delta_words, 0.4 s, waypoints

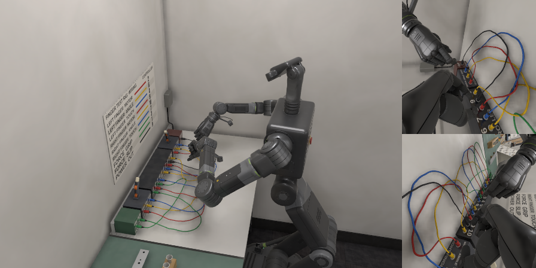R -31 1163 1820, -58 78 22, -23 10 -97, 28, tips 16 17 107, 16 77 108, 6 43 74, -10 40 66, -21 39 59. L -72 1164 1650, -66 75 12, -23 -4 -97, 9, tips 15 -30 124, 15 -64 125, 6 -44 74, -10 -40 66, -21 -39 60. Base. Camera 1296, -1 53 85, 100 1 0

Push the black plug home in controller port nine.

done
